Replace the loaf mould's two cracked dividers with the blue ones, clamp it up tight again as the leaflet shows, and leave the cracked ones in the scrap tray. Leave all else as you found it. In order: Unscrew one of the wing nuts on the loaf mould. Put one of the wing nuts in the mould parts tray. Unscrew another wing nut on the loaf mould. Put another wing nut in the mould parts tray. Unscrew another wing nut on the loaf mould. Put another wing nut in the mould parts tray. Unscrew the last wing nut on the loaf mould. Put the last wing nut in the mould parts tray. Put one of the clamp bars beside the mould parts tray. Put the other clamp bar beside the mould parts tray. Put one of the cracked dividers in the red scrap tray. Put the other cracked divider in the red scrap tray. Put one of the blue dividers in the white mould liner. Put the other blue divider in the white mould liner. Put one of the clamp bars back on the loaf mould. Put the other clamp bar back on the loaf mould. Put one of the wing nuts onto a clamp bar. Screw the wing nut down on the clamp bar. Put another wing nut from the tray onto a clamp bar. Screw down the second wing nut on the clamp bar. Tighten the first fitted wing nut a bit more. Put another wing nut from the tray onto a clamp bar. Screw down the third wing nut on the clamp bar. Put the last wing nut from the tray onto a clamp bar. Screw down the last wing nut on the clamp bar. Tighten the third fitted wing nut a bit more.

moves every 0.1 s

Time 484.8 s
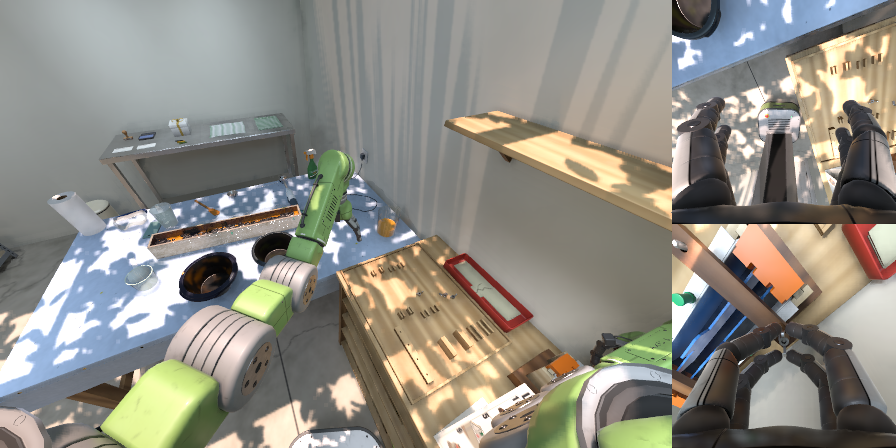C543 R674671292500600499533501595003t518491647i518510647m482509646r482490647e603621265 L496636380499600499600501505126t518574647i518426647m482426647r482574647e472600311

R498498498500527500500
Rm500496498
hold
hold
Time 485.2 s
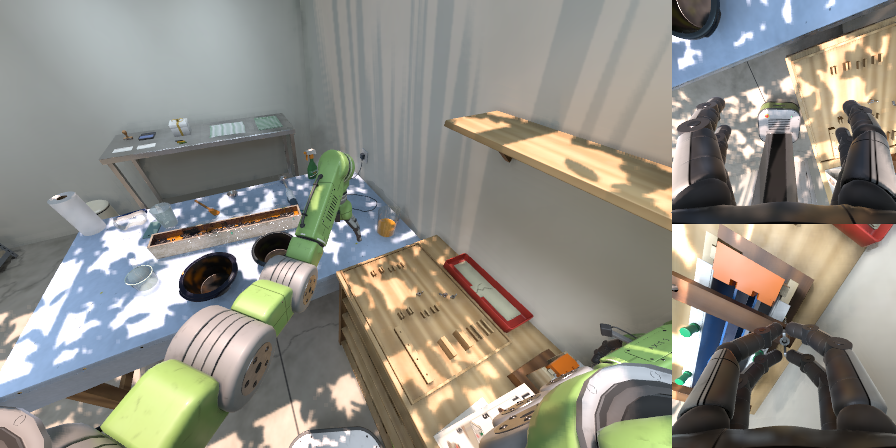C543 R673671292499600499561501579002t518492646i518510647m482509646r482490647e603621265 L496636380499600499600501505126t518574647i518426647m482426647r482574647e472600311

Rt499499500i500501500m500497498r500499500
Rt499492500i500507500m500504499r500493500
Rt500485500i500512500m500512499r500488500
Rt501485500i500513500m500516499r500487500
R499499499t501491500m500513501
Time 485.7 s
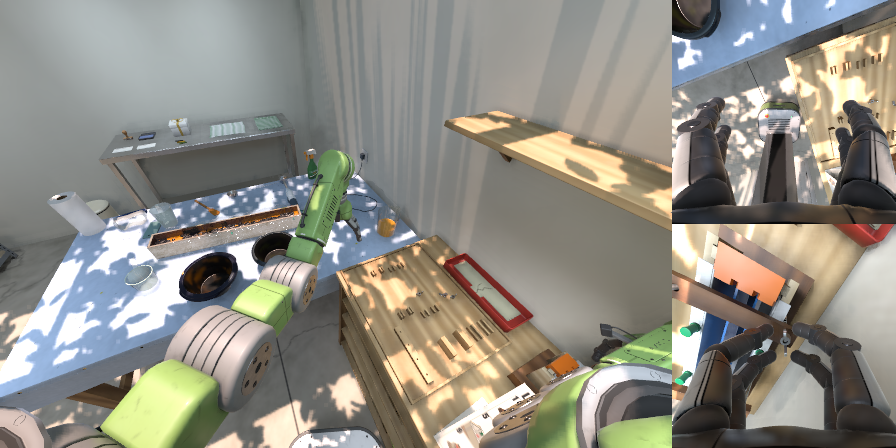C543 R674670292499600499561501579025t518479646i518519647m482518645r482481647e603621265 L496636380499600499600501505126t518574647i518426647m482426647r482574647e472600312

Rm500507501
R499499499500499499500m500502501
R499499499500486499500i500501500
R499499499500469500500
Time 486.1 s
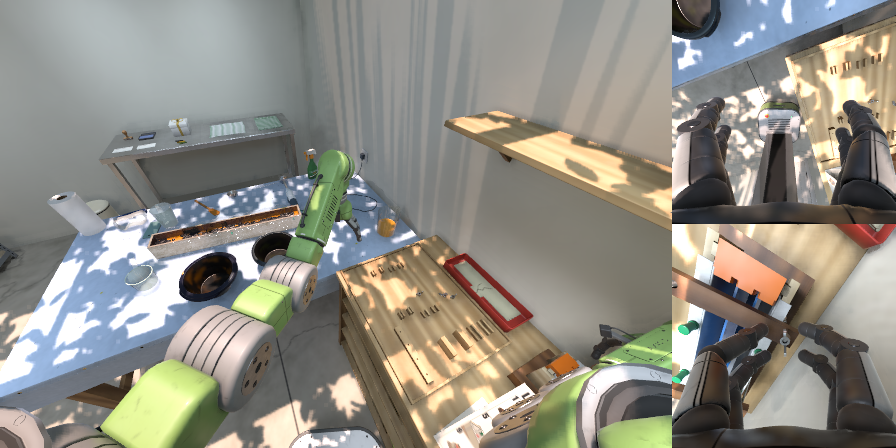C543 R674671292500600499555501584032t519476646i518524647m482525646r482476647e602621265 L496636380499600499600501505126t518574647i518426647m482426647r482574647e472600311

R499498499500454500500
R498499498500446500500
R498499498500444500500
R499499499500443500500
